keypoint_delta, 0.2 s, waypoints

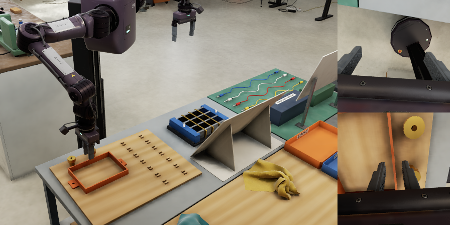R -276 897 1130, 0 100 0, -63 0 77, 28. L 97 584 1670, 0 100 1, -71 1 -70, 110. Base. Camera 962, 2 52 85, 100 -5 0

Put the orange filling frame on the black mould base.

R502521500499500500499500500 L500500500 B500500500
